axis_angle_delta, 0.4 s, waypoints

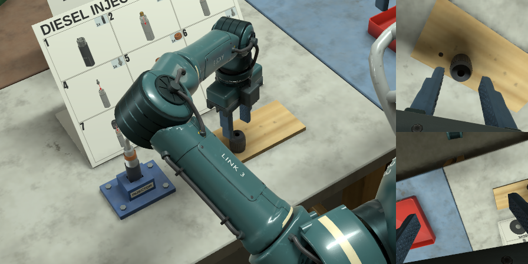R 327 -131 367, 0 0 -100, 0 100 0, 110. L 471 116 76, -1 0 -100, 38 -92 0, 44. Base. Camera -317 545 978, 64 -28 -71, -47 -88 -7

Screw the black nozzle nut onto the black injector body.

right position: 0.0 0.0 0.0
left position: -0.1 0.0 -0.6; rotation: -0.02 -0.03 1.00 1.2
base: 0.0 0.0 0.0
